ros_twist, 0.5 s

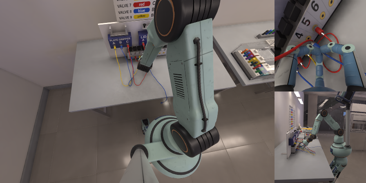R 547 53 40, 71 -20 -67, -70 -9 -71, 2, tips 0 -6 129, 10 2 132, -10 3 132. Base. Head -9 68. Camera 28 201 661, 37 -6 -93, -16 -99 0

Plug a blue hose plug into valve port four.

twist: {linear: {x: 0.029, y: 0.000, z: -0.001}, angular: {x: 0.00, y: 0.02, z: -0.07}}
gripper: {position: 0.000}
thumb: {thumb_x: 0.000, thumb_y: 0.003, thumb_z: 0.000}
index: {index_x: -0.003, index_y: -0.001, index_z: -0.001}
middle: {middle_x: 0.002, middle_y: -0.001, middle_z: -0.001}
cmd_vel: {linear: {x: 0.000, y: 0.000}, angular: {z: 0.000}}
head: {pan: 0.00, tilt: 0.00}
